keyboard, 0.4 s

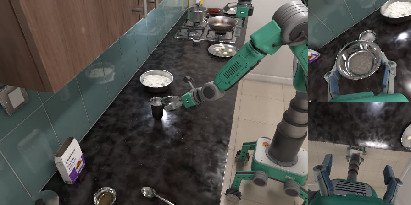R 420 479 1194, 0 100 0, 43 0 90, 116. L 53 660 834, -69 60 40, 60 18 78, 88. Base. Camera 1669, -3 61 79, 100 5 0

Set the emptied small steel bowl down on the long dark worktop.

L> d32 f21 s105 i8 q8 j1 x9
